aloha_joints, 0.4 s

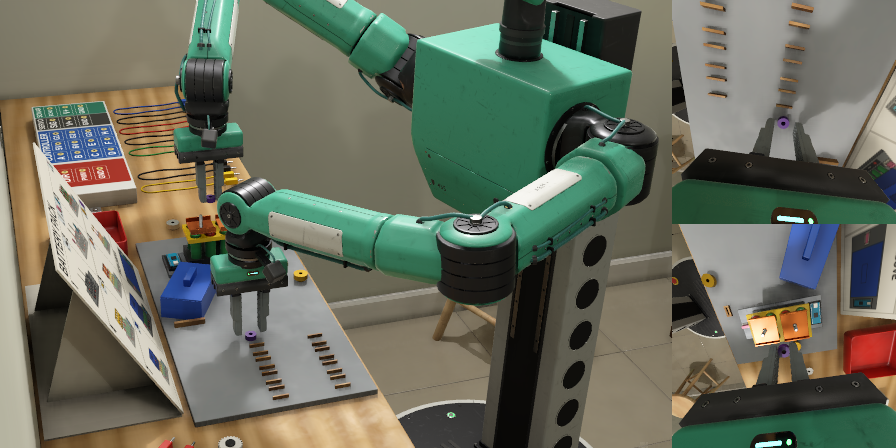R joints -46 134 43 116 113 -68 -19, 511 -263 986, -1 0 -100, 95 -30 -1, 16. L joints 89 16 -95 89 -91 85 -35, 593 -3 886, 0 0 -100, 95 -31 0, 28. Torso joints 577. Camera 1294 1138 1767, -53 -71 -46, -81 59 3
[1.559, 0.285, -1.658, 1.553, -1.584, 1.479, -0.615, 0.26, -0.797, 2.338, 0.754, 2.028, 1.966, -1.192, -0.330, 0.15, 0.577]

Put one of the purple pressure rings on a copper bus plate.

[1.559, 0.285, -1.658, 1.554, -1.584, 1.479, -0.614, 0.26, -0.847, 2.399, 0.772, 1.956, 1.978, -1.166, -0.342, 0.12, 0.577]
